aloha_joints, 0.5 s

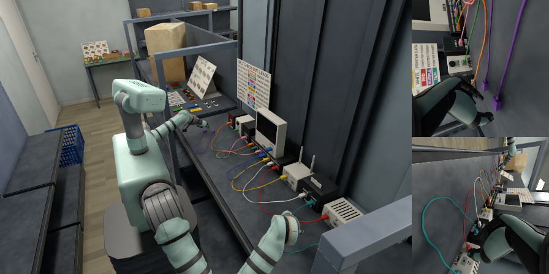R joints 9 45 11 118 93 -85 -49, 456 -330 120, 68 -14 -72, 21 98 0, 14, tips 12 20 105, 13 58 105, 5 36 62. L joints 1 50 21 86 71 -57 -55, 455 618 36, 40 58 -71, -82 57 1, 17, tips 13 -19 104, 13 -60 105, 5 -37 63. Torso joints 386. Base. Camera -13 -774 882, 27 80 -53, 93 -36 -7
[0.025, 0.865, 0.366, 1.497, 1.239, -0.995, -0.952, 0.21, 0.013, -0.019, 0.104, 0.013, -0.060, 0.105, 0.005, -0.037, 0.063, 0.158, 0.781, 0.196, 2.061, 1.629, -1.488, -0.852, 0.18, 0.012, 0.020, 0.105, 0.013, 0.058, 0.105, 0.005, 0.036, 0.062, 0.386, 0.000, 0.000, 0.000]

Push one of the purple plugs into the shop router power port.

[0.032, 0.832, 0.346, 1.422, 1.254, -0.920, -1.062, 0.22, 0.013, -0.019, 0.104, 0.013, -0.061, 0.106, 0.005, -0.037, 0.062, 0.159, 0.780, 0.195, 2.061, 1.628, -1.488, -0.851, 0.18, 0.012, 0.020, 0.105, 0.013, 0.058, 0.105, 0.005, 0.036, 0.062, 0.386, 0.000, 0.000, 0.000]
